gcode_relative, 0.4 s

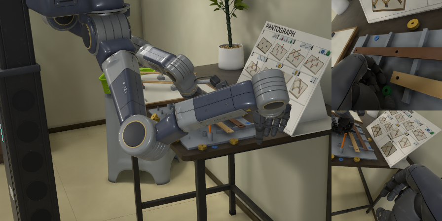R 354 -472 129, 6 30 -95, 70 66 26, 20, tips 15 30 124, 21 64 126, 4 64 125, -12 65 122, -28 67 109. L 442 -17 4, 1 1 -100, -78 -63 -1, 12, tips 18 -28 106, 18 -67 107, 6 -44 74, -10 -40 66, -22 -39 60. Base. Camera -366 -1489 629, 40 86 -33, 90 -44 -6

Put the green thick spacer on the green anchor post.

T2 G91 G1 X0.2 Y0.6 Z-2.4 A0.0 B0.0 C0.0 S12.3
